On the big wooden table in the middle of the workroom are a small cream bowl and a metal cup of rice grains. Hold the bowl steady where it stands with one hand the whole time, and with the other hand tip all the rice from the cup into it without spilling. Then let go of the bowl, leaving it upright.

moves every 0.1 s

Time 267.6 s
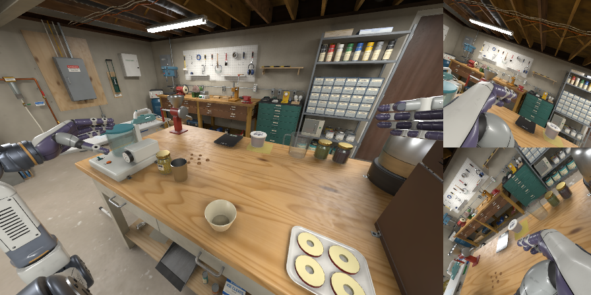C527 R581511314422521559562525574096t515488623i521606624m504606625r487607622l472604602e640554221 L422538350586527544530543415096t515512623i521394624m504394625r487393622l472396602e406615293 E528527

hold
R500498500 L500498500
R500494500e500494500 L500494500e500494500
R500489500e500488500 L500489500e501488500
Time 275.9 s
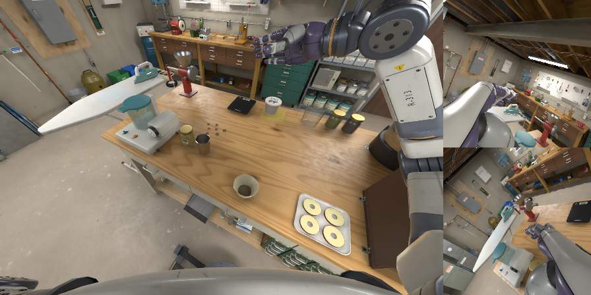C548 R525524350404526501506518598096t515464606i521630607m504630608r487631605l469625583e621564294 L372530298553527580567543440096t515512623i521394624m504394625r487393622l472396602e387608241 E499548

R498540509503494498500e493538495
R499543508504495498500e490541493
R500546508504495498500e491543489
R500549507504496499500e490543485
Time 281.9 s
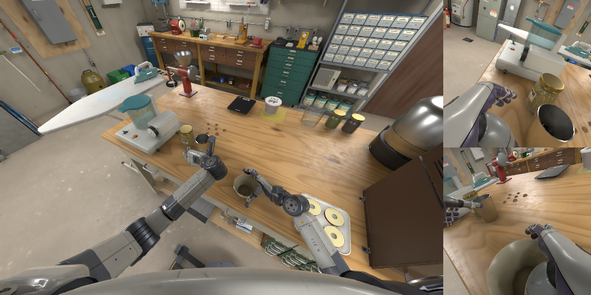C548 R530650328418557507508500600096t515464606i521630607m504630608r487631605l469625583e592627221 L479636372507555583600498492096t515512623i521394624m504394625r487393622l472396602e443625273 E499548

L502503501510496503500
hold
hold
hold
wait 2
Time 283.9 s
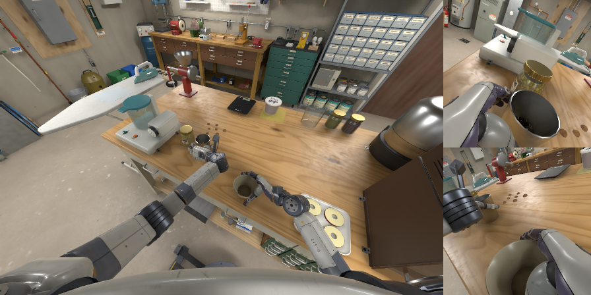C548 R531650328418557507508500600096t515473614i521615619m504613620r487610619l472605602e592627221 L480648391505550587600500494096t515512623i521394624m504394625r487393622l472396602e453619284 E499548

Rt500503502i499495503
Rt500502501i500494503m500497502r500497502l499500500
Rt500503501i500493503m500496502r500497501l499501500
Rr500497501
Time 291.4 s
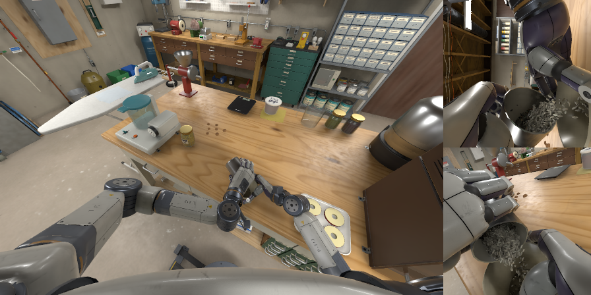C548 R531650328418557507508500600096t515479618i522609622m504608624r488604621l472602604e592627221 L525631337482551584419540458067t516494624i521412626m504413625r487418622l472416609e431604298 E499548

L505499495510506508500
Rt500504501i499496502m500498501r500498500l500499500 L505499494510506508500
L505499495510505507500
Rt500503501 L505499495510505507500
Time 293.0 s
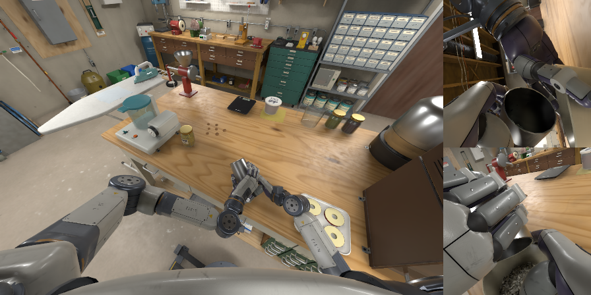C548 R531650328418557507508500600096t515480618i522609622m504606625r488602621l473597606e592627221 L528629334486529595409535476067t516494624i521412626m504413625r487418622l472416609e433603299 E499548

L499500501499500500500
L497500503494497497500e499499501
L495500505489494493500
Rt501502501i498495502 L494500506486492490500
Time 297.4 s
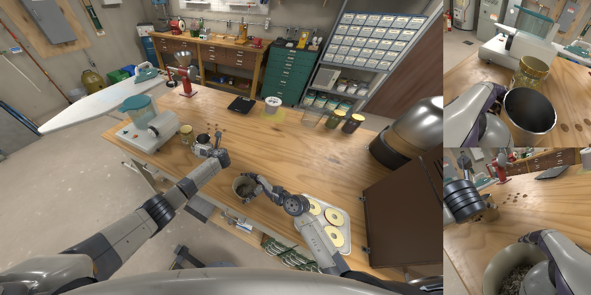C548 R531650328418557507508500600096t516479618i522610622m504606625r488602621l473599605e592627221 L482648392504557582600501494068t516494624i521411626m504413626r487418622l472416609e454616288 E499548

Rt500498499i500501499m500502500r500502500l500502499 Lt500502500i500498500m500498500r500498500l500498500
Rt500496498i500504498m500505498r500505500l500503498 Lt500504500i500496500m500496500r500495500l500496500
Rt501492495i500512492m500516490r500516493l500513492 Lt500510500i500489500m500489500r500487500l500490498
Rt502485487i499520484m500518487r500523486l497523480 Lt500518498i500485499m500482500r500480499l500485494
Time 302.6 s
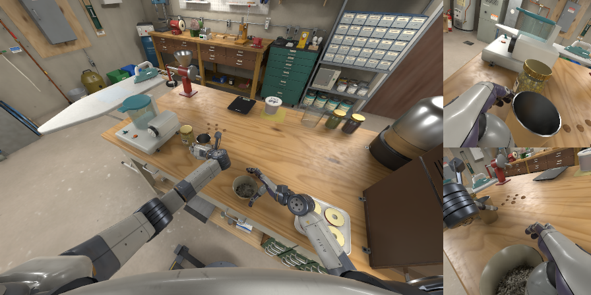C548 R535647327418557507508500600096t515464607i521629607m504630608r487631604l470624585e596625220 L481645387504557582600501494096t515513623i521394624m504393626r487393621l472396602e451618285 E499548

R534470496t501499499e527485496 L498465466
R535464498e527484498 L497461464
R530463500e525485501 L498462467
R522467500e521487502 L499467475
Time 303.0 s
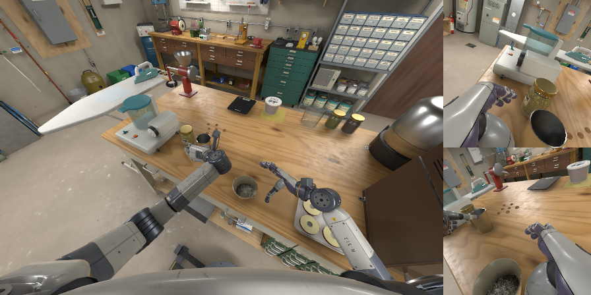C548 R549633327418557507508500600096t516463606i521629607m504630608r487631604l470624585e607619220 L480630374504557582600501494096t515513623i521394624m504393626r487393621l472396602e445622279 E499548

R513477499e513492501 L499477485
R506489499 L499488494
R502498500
R500500501
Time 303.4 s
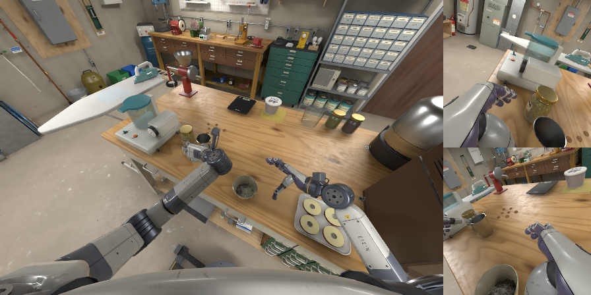C548 R552627326418557507508500600096t516463606i521629607m504630608r487631604l470624585e610617220 L480624369504557582600501494096t515513623i521394624m504393626r487393621l472396602e443622279 E499548

hold
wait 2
L501500500
L501499500
hold
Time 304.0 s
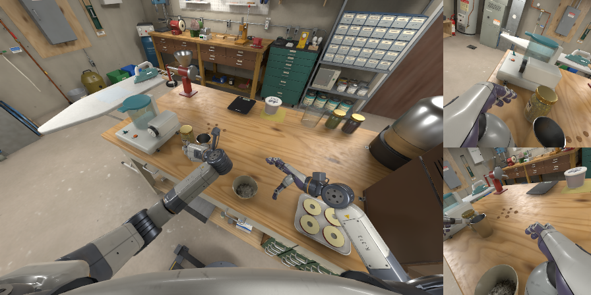C548 R552627326418557507508500600096t516463606i521629607m504630608r487631604l470624585e610617220 L480624370504557582600501494096t515513623i521394624m504393626r487393621l472396602e444622279 E499548

hold
hold
hold
hold
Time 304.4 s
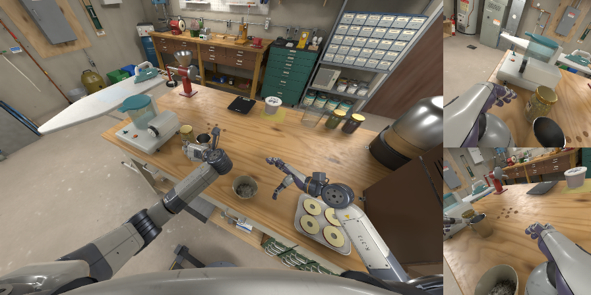C548 R552627326418557507508500600096t516463606i521629607m504630608r487631604l470624585e610617220 L480624370504557582600501494096t515513623i521394624m504393626r487393621l472396602e444622279 E499548

hold
hold
hold
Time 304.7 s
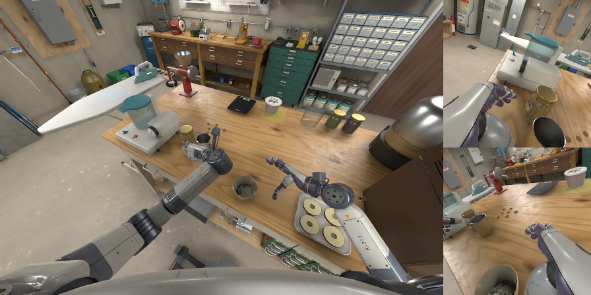C548 R552627326418557507508500600096t516463606i521629607m504630608r487631604l470624585e610617220 L480624370504557582600501494096t515513623i521394624m504393626r487393621l472396602e444622279 E499548

hold
hold
hold
hold
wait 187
done
